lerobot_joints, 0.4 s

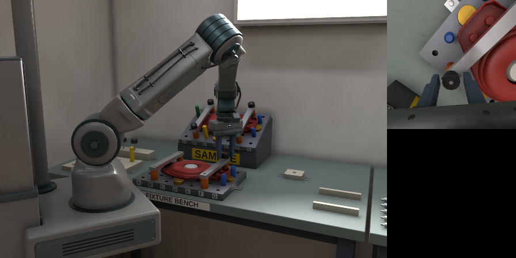R joints 22 49 61 105 -51 58 -25, 530 173 84, 1 0 -100, -100 8 -1, 38. Torso joints 500. Base. Camera -140 -925 455, 44 87 -22, 90 -45 0
{"j1.pos": 22.5, "j2.pos": 48.5, "j3.pos": 61.3, "j4.pos": 105.1, "j5.pos": -50.7, "j6.pos": 58.2, "j7.pos": -25.1, "grip.pos": 35, "t1.pos": 500.1, "forward.pos": 0.0, "left.pos": 0.0, "turn_left.pos": 0.0}

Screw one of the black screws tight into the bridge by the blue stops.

{"j1.pos": 26.8, "j2.pos": 55.7, "j3.pos": 70.7, "j4.pos": 105.1, "j5.pos": -59.0, "j6.pos": 65.3, "j7.pos": -73.3, "grip.pos": 35, "t1.pos": 498.9, "forward.pos": -0.1, "left.pos": 0.0, "turn_left.pos": 0.0}
